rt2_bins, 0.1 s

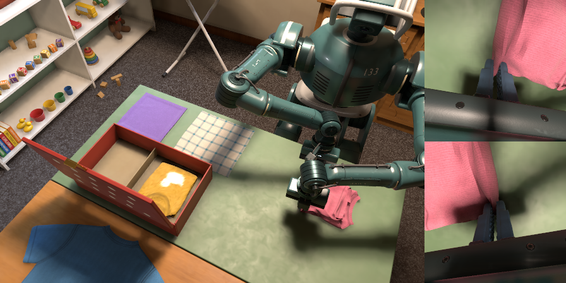R 349 4 23, 26 5 -96, -2 -100 -6, 6. L 467 2 23, -10 6 -99, 1 100 6, 7. Base. Camera 993 -67 946, -56 -25 -79, -40 92 -1

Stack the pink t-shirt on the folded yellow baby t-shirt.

0 127 129 131 128 128 128 244 128 128 130 127 129 128 240 128 128 128
